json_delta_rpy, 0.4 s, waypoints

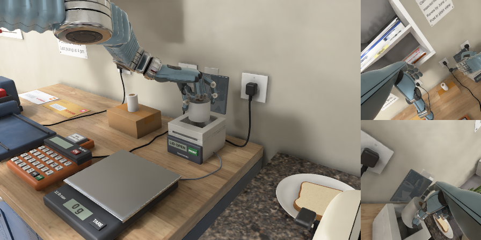R 712 -263 157, 12 -12 -99, 70 -69 17, 35, tips 16 50 129, 17 132 128, 7 70 67, -9 65 58, -22 63 51. L 476 51 461, 0 0 -100, -100 0 0, 108, tips 16 -23 126, 25 -155 127, 7 -155 127, -11 -156 122, -28 -156 103. Camera 78 -718 454, 70 58 -41, 63 -78 -3

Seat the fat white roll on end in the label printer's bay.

{"right": {"position": {"x": 1.6, "y": -2.2, "z": -42.8}, "rotation": {"roll": 0.2, "pitch": -0.2, "yaw": 0.4}, "grip": 0.17, "thumb": {"thumb_x": -0.4, "thumb_y": 14.2, "thumb_z": -0.6}, "index": {"index_x": 1.1, "index_y": -25.3, "index_z": -1.0}, "middle": {"middle_x": 0.4, "middle_y": -0.5, "middle_z": -1.2}, "ring": {"ring_x": -0.2, "ring_y": 0.4, "ring_z": -0.1}, "little": {"little_x": 1.1, "little_y": -0.9, "little_z": 0.5}}, "left": {"position": {"x": -0.4, "y": -0.3, "z": 0.1}}}
